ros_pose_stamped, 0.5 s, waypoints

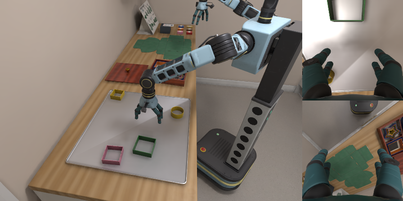R 540 -179 1161, 0 0 -100, 0 100 0, 112, tips 19 -66 131, 19 66 131, -19 66 131, -19 -66 131. L 232 662 936, 1 0 -100, 87 50 0, 101, tips 19 59 131, 19 -59 131, -19 -58 131, -19 58 131. Base. Camera -263 1132 1589, 56 -55 -63, -70 -71 0
right_pose: {position: {x: 0.5400, y: -0.1791, z: 1.1609}, orientation: {x: 0.000, y: -1.000, z: 0.000, w: 0.000}}
right_gripper: {position: 0.1117}
right_thumb: {thumb_x: 0.0186, thumb_y: -0.0659, thumb_z: 0.1312}
right_index: {index_x: 0.0186, index_y: 0.0657, index_z: 0.1312}
right_middle: {middle_x: -0.0186, middle_y: 0.0657, middle_z: 0.1312}
right_ring: {ring_x: -0.0186, ring_y: -0.0657, ring_z: 0.1312}
left_pose: {position: {x: 0.2325, y: 0.6618, z: 0.9360}, orientation: {x: 0.502, y: 0.865, z: 0.000, w: 0.003}}
left_gripper: {position: 0.1012}
left_thumb: {thumb_x: 0.0185, thumb_y: 0.0587, thumb_z: 0.1308}
left_index: {index_x: 0.0186, index_y: -0.0587, index_z: 0.1308}
left_middle: {middle_x: -0.0186, middle_y: -0.0585, middle_z: 0.1310}
left_ring: {ring_x: -0.0186, ring_y: 0.0583, ring_z: 0.1309}
base: {forward: 0.0000, left: 0.0000, turn_left: 0.000}

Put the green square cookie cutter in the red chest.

right_pose: {position: {x: 0.5401, y: -0.1791, z: 1.1609}, orientation: {x: 0.000, y: -1.000, z: 0.001, w: 0.000}}
left_pose: {position: {x: 0.1608, y: 0.7607, z: 0.9280}, orientation: {x: 0.501, y: 0.865, z: 0.002, w: 0.000}}
left_gripper: {position: 0.1014}
left_thumb: {thumb_x: 0.0185, thumb_y: 0.0590, thumb_z: 0.1306}
left_index: {index_x: 0.0186, index_y: -0.0595, index_z: 0.1308}
left_middle: {middle_x: -0.0186, middle_y: -0.0591, middle_z: 0.1308}
left_ring: {ring_x: -0.0186, ring_y: 0.0590, ring_z: 0.1307}
base: {forward: 0.0002, left: -0.0001, turn_left: 0.000}
